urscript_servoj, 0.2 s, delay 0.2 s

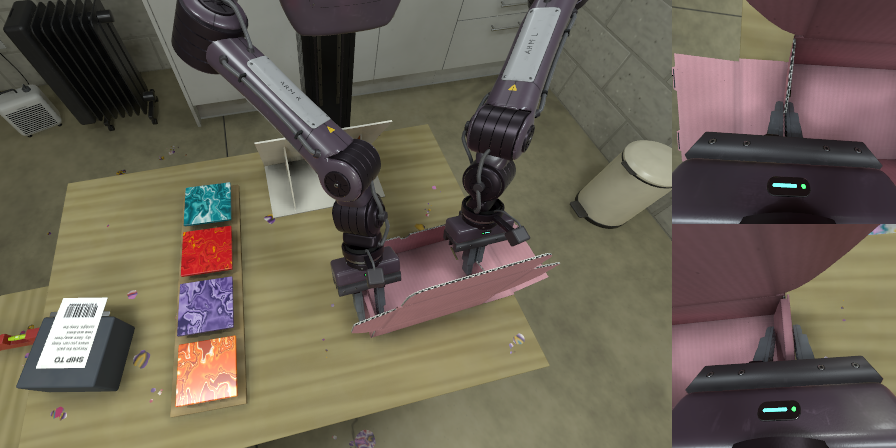R joints 92 12 -118 56 -45 -7 -43, 726 -93 28, 53 3 -85, 4 -100 0, 25. L joints 95 16 -119 64 -53 -2 -37, 680 128 23, 39 1 -92, 3 -100 0, 2. Torso joints 690. Base. Camera 889 -203 668, -49 12 -86, 22 97 1
servoj([1.5982, 0.2019, -2.0552, 0.9798, -0.7845, -0.1232, -0.7518]) # right
rq_move(196) # right
servoj([1.6577, 0.2836, -2.0781, 1.1088, -0.9179, -0.0325, -0.6487]) # left
rq_move(249) # left
set_torso([0.690])
set_base([0.000, 0.000, 0.0000])

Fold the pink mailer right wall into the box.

servoj([1.5550, 0.1644, -2.0887, 0.9400, -0.7678, -0.1725, -0.7476]) # right
rq_move(167) # right
servoj([1.6621, 0.2809, -2.0778, 1.1095, -0.9215, -0.0390, -0.6441]) # left
rq_move(255) # left
set_torso([0.688])
set_base([0.000, 0.000, 0.0002])
